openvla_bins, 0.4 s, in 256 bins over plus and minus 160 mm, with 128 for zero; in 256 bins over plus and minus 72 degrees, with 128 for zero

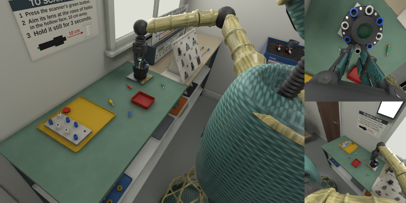R -86 -243 1151, -10 74 66, 98 19 -7, 22. Camera 743, 10 -74 -66

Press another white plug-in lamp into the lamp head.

130 122 123 128 128 128 49
